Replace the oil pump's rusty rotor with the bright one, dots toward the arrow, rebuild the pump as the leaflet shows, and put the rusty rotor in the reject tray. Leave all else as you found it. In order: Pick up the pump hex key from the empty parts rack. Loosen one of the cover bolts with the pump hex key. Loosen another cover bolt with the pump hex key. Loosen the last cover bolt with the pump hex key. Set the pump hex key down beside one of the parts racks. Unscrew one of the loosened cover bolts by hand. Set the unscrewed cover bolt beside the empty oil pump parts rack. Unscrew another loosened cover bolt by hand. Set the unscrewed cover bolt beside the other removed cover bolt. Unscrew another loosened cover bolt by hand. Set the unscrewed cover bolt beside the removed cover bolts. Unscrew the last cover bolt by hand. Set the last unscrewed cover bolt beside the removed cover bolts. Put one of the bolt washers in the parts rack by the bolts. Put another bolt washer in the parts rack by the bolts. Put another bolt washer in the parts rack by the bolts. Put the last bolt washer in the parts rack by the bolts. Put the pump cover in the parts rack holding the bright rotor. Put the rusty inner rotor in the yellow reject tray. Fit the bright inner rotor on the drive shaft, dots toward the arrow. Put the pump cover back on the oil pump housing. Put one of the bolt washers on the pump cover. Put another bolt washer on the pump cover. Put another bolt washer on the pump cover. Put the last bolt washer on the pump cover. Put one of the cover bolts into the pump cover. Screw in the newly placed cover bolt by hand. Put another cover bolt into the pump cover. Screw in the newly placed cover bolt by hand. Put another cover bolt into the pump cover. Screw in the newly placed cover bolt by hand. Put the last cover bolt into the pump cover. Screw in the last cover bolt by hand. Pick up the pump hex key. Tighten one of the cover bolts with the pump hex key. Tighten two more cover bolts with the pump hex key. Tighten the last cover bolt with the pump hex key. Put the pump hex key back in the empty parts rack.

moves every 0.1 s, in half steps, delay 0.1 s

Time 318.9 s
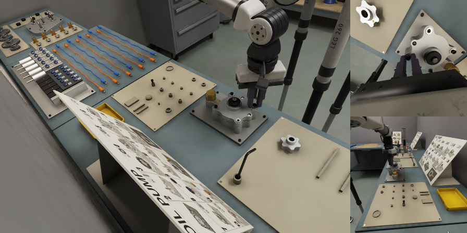C545 R544619373500600500400500509015e493540446

R500500500500608500500
R500500500500608500500e502496500
R500500500500608500500e494520502
R498500500500608500500
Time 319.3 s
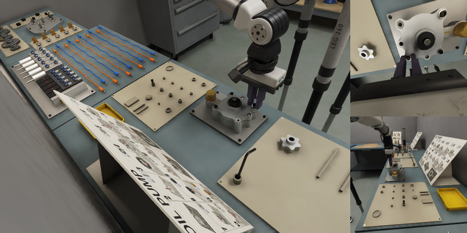C545 R544619374500600500439500579015e495537445

R500500500500608500500
R500500500502606500500
R500500500502590498500e504486498
R500500500500570500500
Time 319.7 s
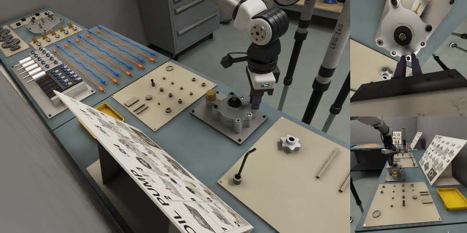C545 R543619374500600501513499599015e495535445

R500500500500542500500
hold
R500500500500502500500
hold
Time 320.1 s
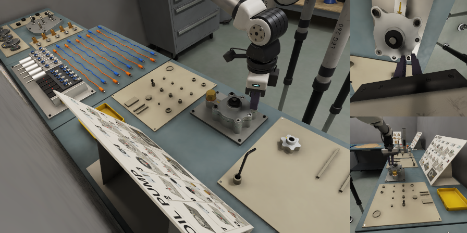C545 R543619374501600501538499592015e496533445

R500500502500500500494
hold
R500500500
hold
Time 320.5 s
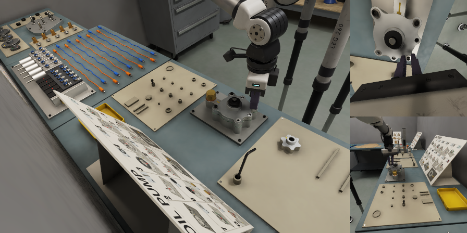C545 R543619374500600500538500592010e496533445

R500500500500500500497
hold
R500500500500498500500
R502500500500480500497
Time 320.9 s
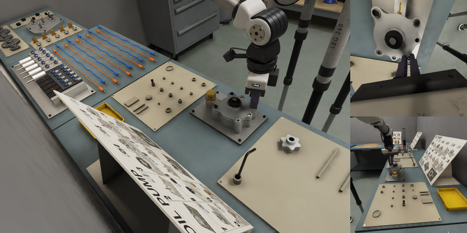C545 R543619374500600500538499592009e496533445

R502500500500454500500
R502500500500426500500
R502502500500406500500
R502502502500396500500
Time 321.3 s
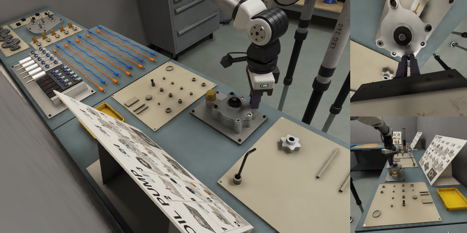C545 R543619373500600500498500600009e495535445

R502502502500392498500e490530504
R502500502500390498500
R502500502500390500500
R502500502500392500500
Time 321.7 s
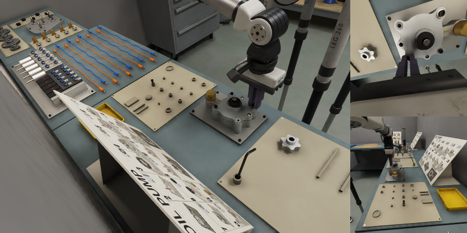C545 R543619373500600500426500567009e493540446

R502500502500392500500
R502500502500392498500
R500500502500392498500
R500500502500392500500
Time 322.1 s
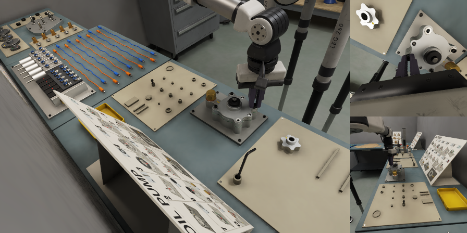C545 R544619373500600499400500493009e492544446

R500500502500392500500e496524502
R500498502500392500500
R500498502500392500500
R500498502500392500500
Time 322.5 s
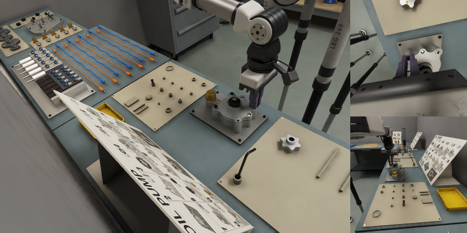C545 R544619373500600499437500422009e491549447

R500498502500392500500
R498500502500392500500
R498500502500392500500
R498500502500394500500
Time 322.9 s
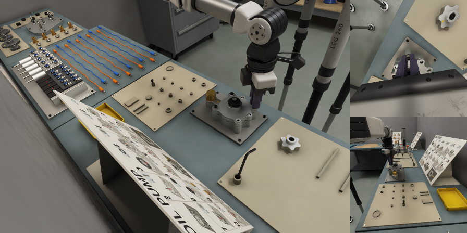C545 R544619373501600499513499401009e491552447

R500500502500394500500
R500500502500392500500e498518498
R500500502500392500500
R500500502500392500500
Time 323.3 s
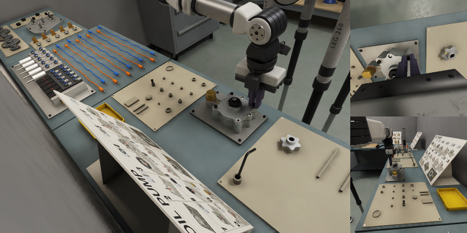C545 R544619374501600500581499441009e490555447

R500500502500394500500
R500500500500410500500
R500500500500430500500
R502500500500458500500
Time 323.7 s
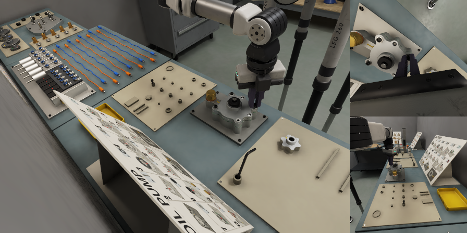C545 R544619374501600500600499509009e490557447

R502500500500484500500
hold
hold
R502500500500500500506
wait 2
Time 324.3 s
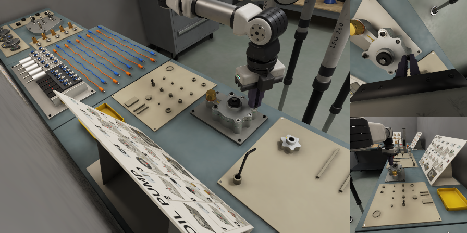C545 R544619374501600500597499523009e490557446

R502500500500502500500
hold
hold
R500500500500510500500
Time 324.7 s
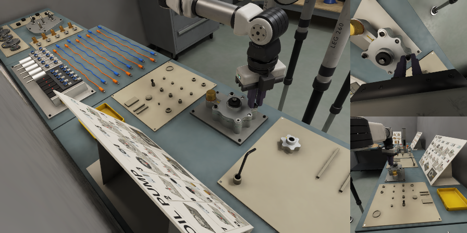C545 R544619374500600500597499522015e490557446

R500500500500532500500
R500500500500558500500
R500500500500584500500e500500504
R500500500500602500500
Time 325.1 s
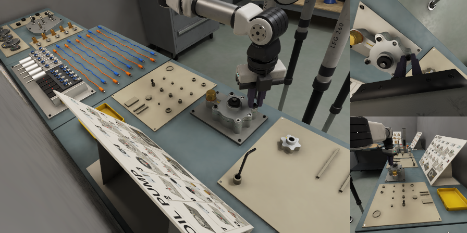C545 R544619374500600500600500499015e490556446

R498500500500608500500
R498500500500608500500
R500500500500608500500
R500500500500608500500
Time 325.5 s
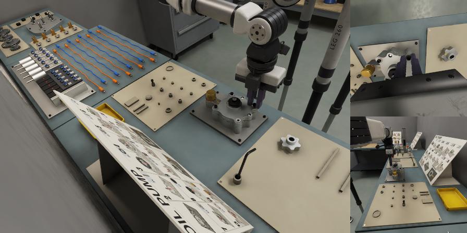C545 R544619374500600500570500428015e491554447

R500500500500608500500e500494500
R500500500500608500500
R500500500500606500500
R500500500500606500500
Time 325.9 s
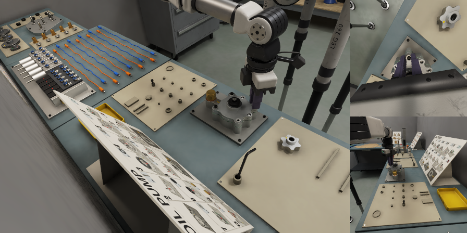C545 R544619374500600500495500400015e491552447

R500500500500608500500
R500500500500608500500
R500500500500608500500
R500500500500608500500
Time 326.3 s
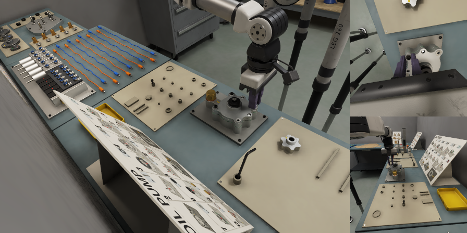C545 R544619374500600500425500434015e491548447

R500500500500608500500
R500500498500608500500e502488498
R500500498500608500500
R500500500500606500500
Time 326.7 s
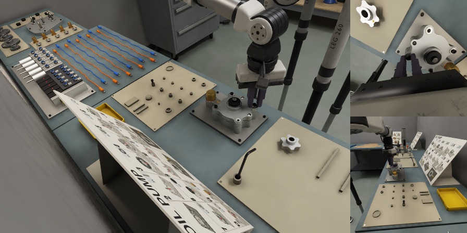C545 R544619373500600500400500510015e492545446

R500500500500606500500
R500500500500608500500
R500500500502608500500
R500500500502608500500
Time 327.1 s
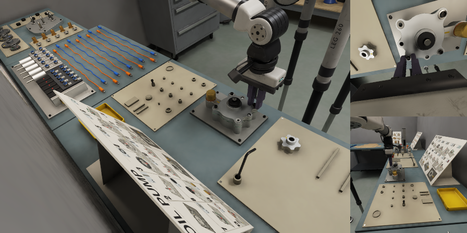C545 R544619373500600500438500579015e493540446

R500500500500608500500e506482498
R502500500500600500500
R502500500500580500500
R500500500500556500500
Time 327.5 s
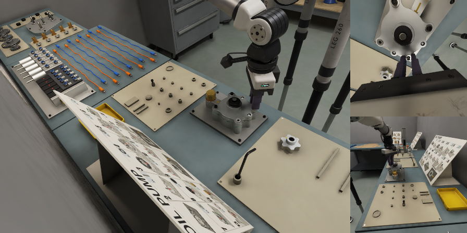C545 R544619374500600500513500599015e495536445

R500500500500528500500
hold
hold
R500500500500500500495
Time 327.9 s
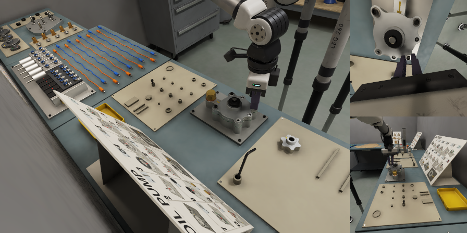C545 R544619374500600500538500592015e495534445

hold
R500500500500500500495
hold
R500500500500500500497
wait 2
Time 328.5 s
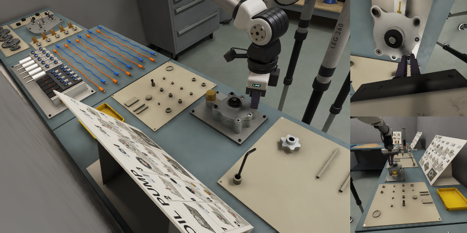C545 R544619373500600500538500592010e495534445

R500500502500500500497
R500500502500500500497
hold
R500500500500498500500
R500500502500478500500
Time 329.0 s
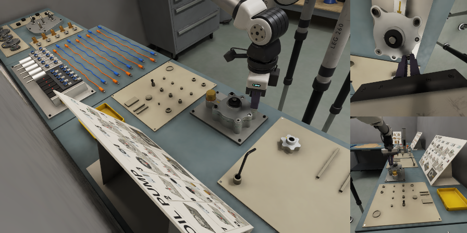C545 R544619373500600500538500592009e495534445

R500500502500454500500
R500500502500428500500
R500500502500406500500
R500500502500394500500
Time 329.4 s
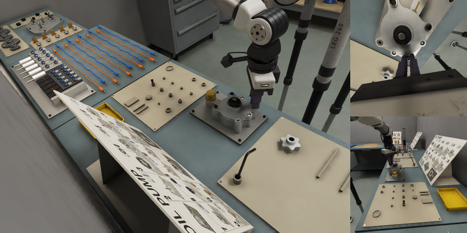C545 R544619374500600500498500600009e495536445

R500500502500392500500e492528502
R500500502500392500500
R500500502500392500500
R500500500500392500500
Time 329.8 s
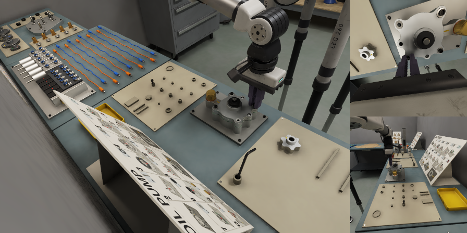C545 R544619374500600500426500567009e493541446

R500500500500392500500
R500500500500394500500
R500500500500394500500
R500500500500392500500
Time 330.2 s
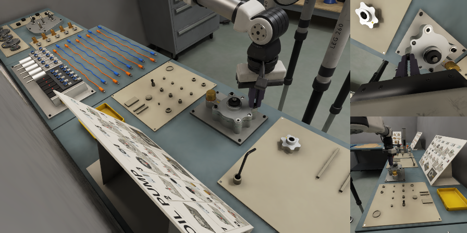C545 R544619373500600500400500493009e492545446

R500500500500392498500
R500500500500392498500
R500500500498392500500e496524504
R502500500498392500500
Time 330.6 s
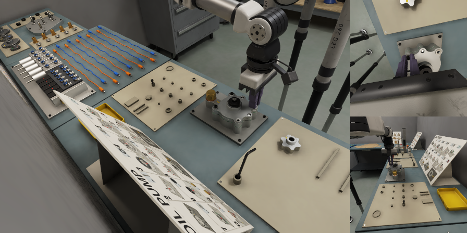C545 R544619373500600500437500422009e491548447

R502500500500392500500
R502500500500392500500
R502500500500392498500
R502500500502392498500
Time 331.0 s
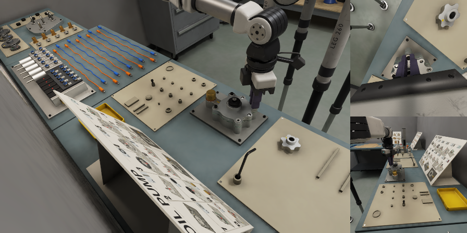C545 R544619373500600499513499401009e491552447

R502500502500394500500
R502500502500394500500
R502500502500392500500
R502500502500392500500e498518500
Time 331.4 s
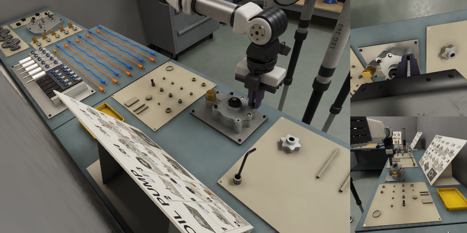C545 R544619373500600500581500441009e490555447

R502500504500394500500
R502500504502408500500
R502500502502428500500
R500500502502458500500
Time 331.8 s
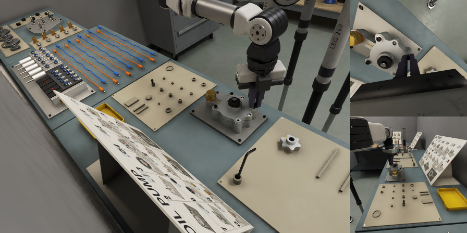C545 R544619373500600500600500510009e490557446

hold
hold
R500500502500500500506
hold
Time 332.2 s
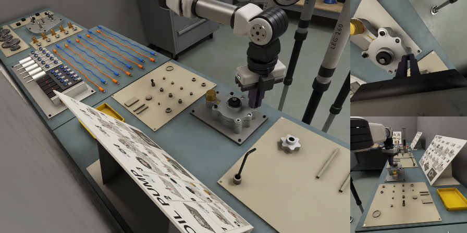C545 R544619373500600500598500522009e490558446

hold
hold
R500500502
R500500500500522500500
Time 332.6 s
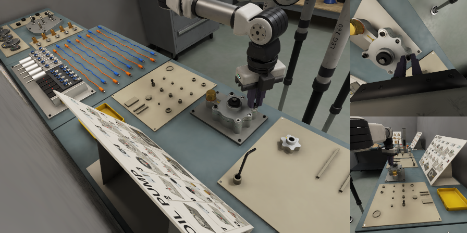C545 R544619374500600500597500522015e490558446

R500500500500546500500
R500500500502572500500
R500500500502594500500
R500500500500606500500
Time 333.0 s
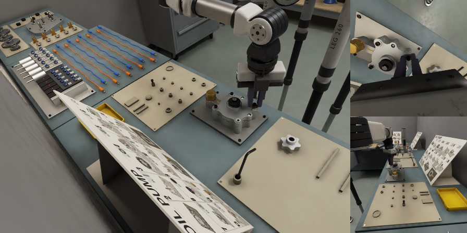C545 R544619374500600501598500481015e490557446

R500500500500608500500e500496506
R500500500500608500500
R498500500500608500500
R500498500500608500500
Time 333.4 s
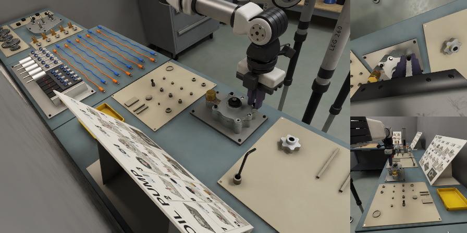C545 R544619373500600500554500416015e491555447

R500500500500608500500e500490500
R500502500500608500500
R500502500500606500500
R500500500500606500500
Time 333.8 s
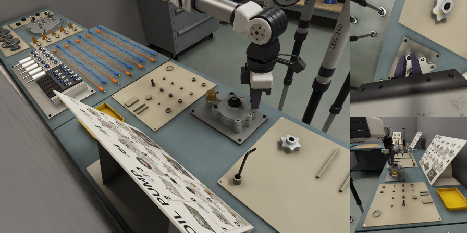C545 R544619374500600500476500403015e491552447

R500500500500608500500
R500500500500608500500
R500500500500608500500e502488498
R500500500500608500500
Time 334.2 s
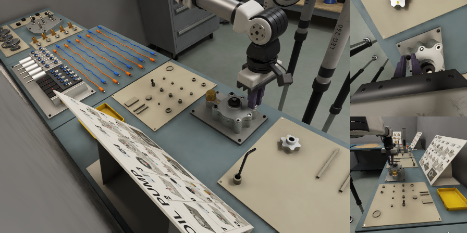C545 R544619373500600500413500451015e492548447

R498500500500608500500
R500500500500608500500
R500500500500608500500
R500500500502606500500
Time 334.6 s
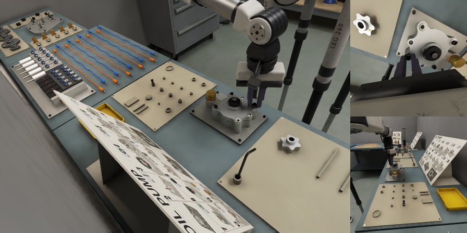C545 R544619373500600500405500530015e492544447

R500500500502606500500
R500500500500608500500e504484498
R500500500500608500500
R500500500500608500500
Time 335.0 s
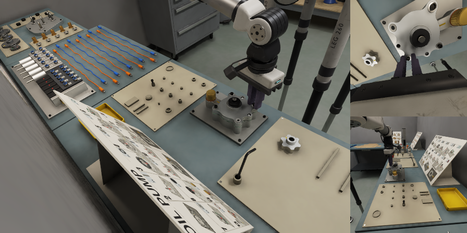C545 R543619374500600500456500590015e493540446

R500500500502606500500
R500500500502592500500
R502500500500570500500
R500498500500540500500
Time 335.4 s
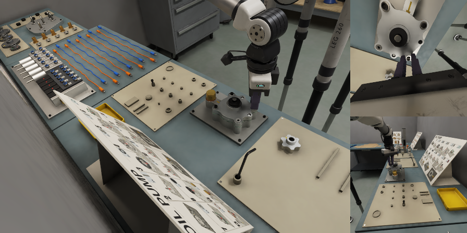C545 R543619374501600501527499596015e495535445

R500500500500516500500
R500500500
hold
R500500500500498500495
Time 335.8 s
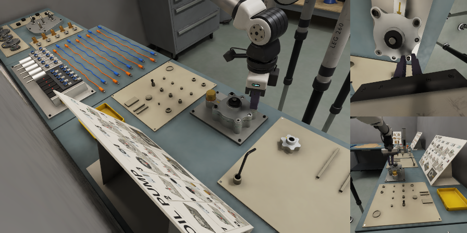C545 R544619374501600500538499592015e495534445

hold
R500500500500500500495
hold
hold
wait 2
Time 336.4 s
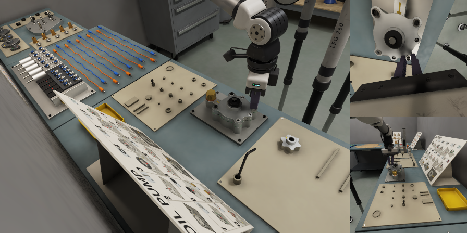C545 R544619374501600500538499592015e495534445

R500500502500500500497
hold
hold
hold
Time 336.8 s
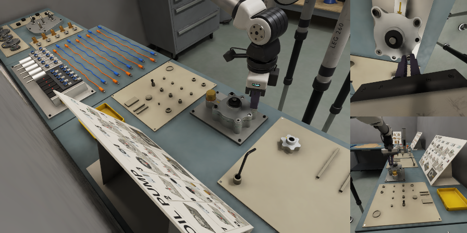C545 R544619374500600500538500592009e495534445

R500500502502500500497
R500500502502498500500
R500500502500480500500
R502500502500456500500
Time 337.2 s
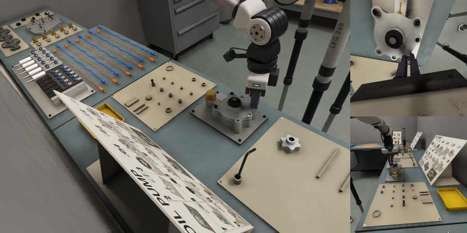C545 R544619374500600500536500593009e495534445

R502500502500428500500e494522500
R502500502500404500500
R502500502500392500500
R502500502500390500500
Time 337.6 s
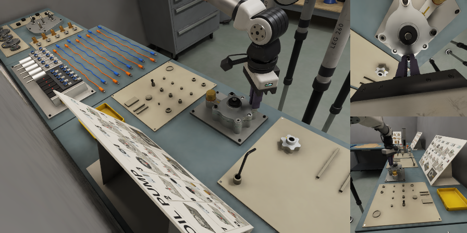C545 R543619373500600500478500598009e494538446

R502500502500392500500
R502500502500392500500
R502500502500390500500e494526502
R500500502502390500500
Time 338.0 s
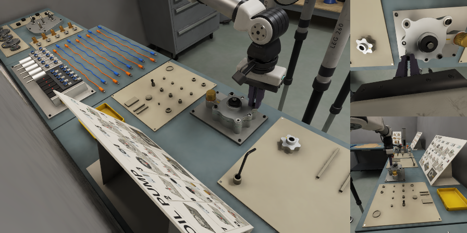C545 R543619373500600500414500551009e493542446

R500500502502392500500
R500500502500392500500
R500500502500392498500
R500500502500392498500
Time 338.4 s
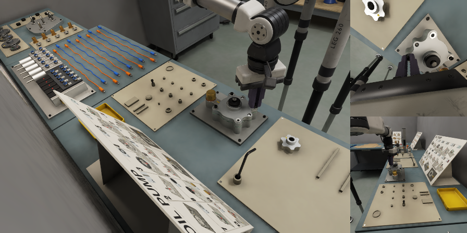C545 R544619373500600499404500473009e492546446

R500500502500392500500
R500500502500390500500
R500500502500390500500
R500500502500392500500e496522500
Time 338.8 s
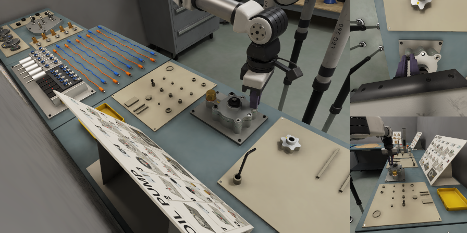C545 R544619373501600499454500411009e491550447

R500500502500392500500
R500500500500392500500
R500500500500392500500
R500500500500392500500
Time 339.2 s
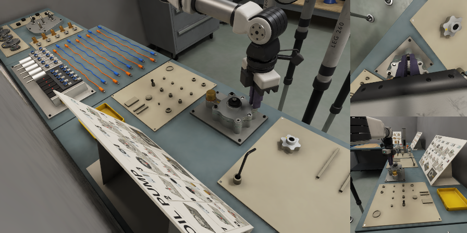C545 R544619373501600500533499406009e491553447

R500500500500394500500e500516498
R500500500500394500500
R500500500500392500500
R500500500500392500500
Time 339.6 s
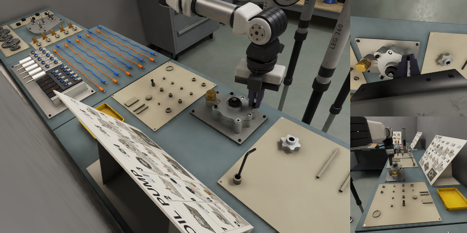C545 R544618374501600500591499459009e490556447

R500500500500408500500
R500500502500430500500
R500500502500460500500
R500500502500484500500
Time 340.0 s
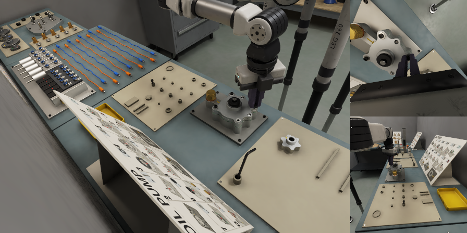C545 R544618374501600501598499519009e490558446

hold
hold
R500500500500502500506
hold
hold
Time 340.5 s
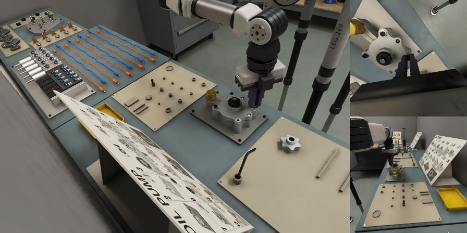C545 R544618374501600500597499522009e490558446

hold
hold
hold
R500500500500502500500
